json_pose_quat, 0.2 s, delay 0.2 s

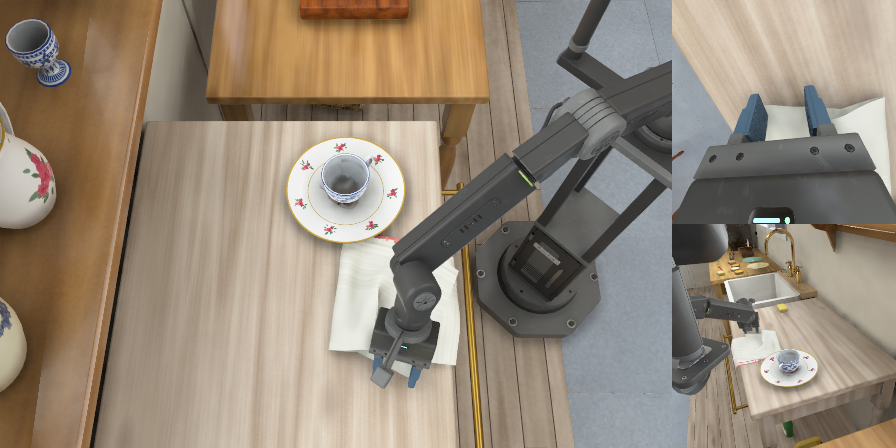R 678 -38 28, 42 24 -87, 50 -87 0, 47. Camera 862 46 1039, -27 -30 -92, -72 70 -2
{"arm": {"position": [0.678, -0.038, 0.028], "rotation": [0.065, -0.935, -0.249, -0.242], "gripper": 0.047}}

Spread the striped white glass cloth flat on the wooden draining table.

{"arm": {"position": [0.678, -0.038, 0.024], "gripper": 0.048}}
